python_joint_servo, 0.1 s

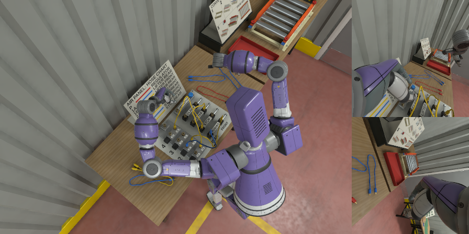R joints 163 17 -132 83 101 -113 80, 494 -229 1160, -50 -38 -78, 60 -80 0, 14, tips 15 27 124, 15 67 125, 7 43 74, -10 40 66. L joints 118 66 -60 95 120 -72 27, 502 202 1193, -23 -64 -73, -94 34 0, 14, tips 15 -27 124, 15 -67 125, 7 -44 74, -10 -40 66. Torso joints 408. Base. Camera -108 487 2370, 39 -18 -90, -47 -88 -2
right.servo_j([2.844, 0.291, -2.310, 1.452, 1.766, -1.978, 1.394])
right.gripper.move(0.014)
right.move_thumb(0.015, 0.027, 0.124)
right.move_index(0.015, 0.067, 0.125)
right.move_middle(0.007, 0.043, 0.074)
right.move_ring(-0.010, 0.040, 0.066)
left.servo_j([2.053, 1.154, -1.047, 1.650, 2.090, -1.263, 0.478])
left.gripper.move(0.014)
left.move_thumb(0.015, -0.027, 0.124)
left.move_index(0.015, -0.067, 0.125)
left.move_middle(0.007, -0.044, 0.074)
left.move_ring(-0.010, -0.040, 0.066)
torso.move(0.408)
base.move(0.000, 0.000, 0.000)

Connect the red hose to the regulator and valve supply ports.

right.servo_j([2.785, 0.296, -2.344, 1.521, 1.761, -1.908, 1.495])
right.move_thumb(0.015, 0.026, 0.124)
right.move_middle(0.006, 0.044, 0.074)
left.move_middle(0.006, -0.044, 0.074)
